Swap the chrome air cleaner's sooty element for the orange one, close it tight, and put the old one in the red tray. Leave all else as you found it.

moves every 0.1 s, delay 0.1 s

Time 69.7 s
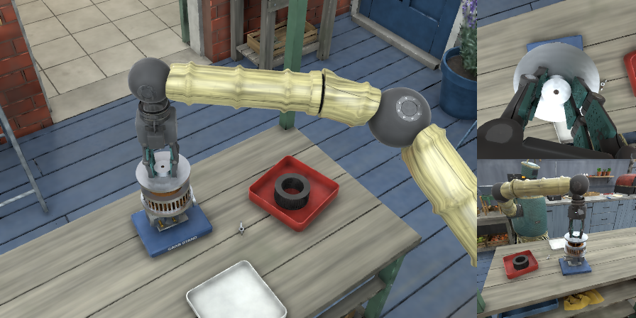C545 R461700446500600500600500506037e580654433

R500501500
R500503500
R500507500
R500509500
R500507500
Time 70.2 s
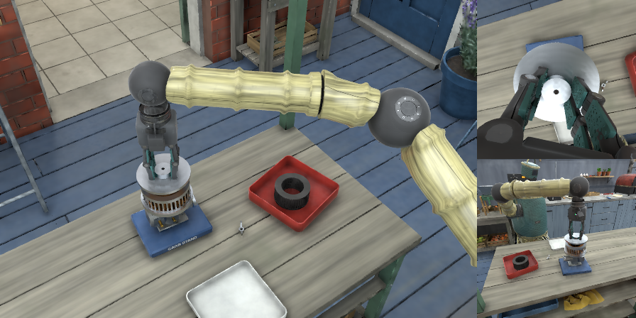C545 R461702446500600500600500506037e580654433

hold
hold
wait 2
R500505499
R500510499
R500513500
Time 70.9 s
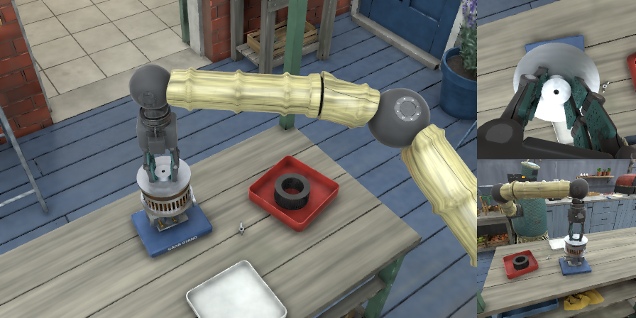C545 R461705446500600500600500506037e580655434

R500512500
R500508500
R500503499500500500517
hold
hold
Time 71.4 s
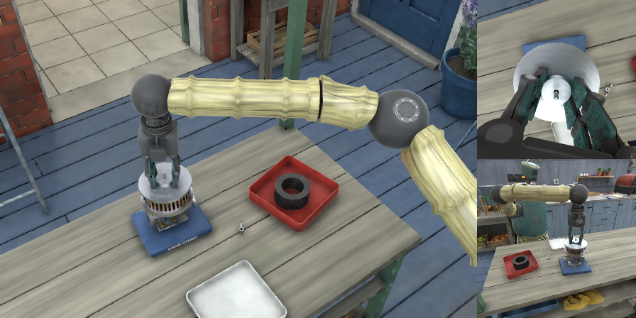C545 R461709446500600500600500506040e580656435

hold
R500501500
hold
hold
R500486500e499498498
R502473500e501493496
